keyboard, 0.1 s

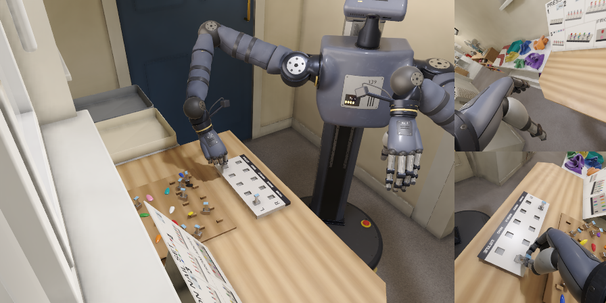R -33 809 1047, 13 93 33, 46 24 -86, 0, tips 15 37 124, 16 57 125, 7 45 63, -10 42 56, -22 42 51. L 390 597 719, 0 100 0, 18 0 98, 96, tips 15 12 123, 21 -106 124, 4 -106 125, -13 -107 122, -28 -104 102. Base. Camera 873, -1 59 81, 100 2 0

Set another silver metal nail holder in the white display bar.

R> d1 f1 w3 k4 j1
